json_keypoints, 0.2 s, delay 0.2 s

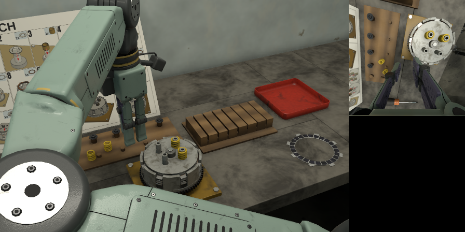R 702 82 117, -1 0 -100, -100 -3 1, 30. Base. Camera 167 286 538, 71 -41 -57, -51 -86 -3
{"arm": {"points": [703.1, 82.5, 236.9, 726.5, 83.0, 116.6, 676.8, 81.5, 117.2]}, "base": [0.0, 0.0, 0.000]}

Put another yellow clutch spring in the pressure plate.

{"arm": {"points": [755.1, 122.8, 213.7, 779.3, 119.1, 93.6, 730.3, 127.7, 93.8]}, "base": [-0.1, 0.0, 0.000]}
